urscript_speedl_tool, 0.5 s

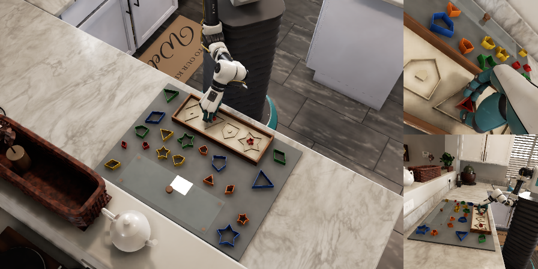R 54 1594 1084, -1 100 0, -55 -1 -83, 21, tips 15 29 124, 24 64 125, 6 65 125, -10 43 56, -22 41 51. Base. Camera 1642, 0 85 53, 100 -1 0

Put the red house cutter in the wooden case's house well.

speedl(in_tool([-0.022, 0.035, -0.055, 0.01, 0.02, -0.03]), a=5)
rq_move(162)
set_thumb([0.000, -0.005, 0.000])
set_index([0.000, 0.004, 0.000])
set_middle([0.000, 0.006, 0.000])
set_ring([0.000, -0.003, 0.012])
set_little([0.000, -0.002, 0.010])
set_base([0.000, 0.000, 0.000])
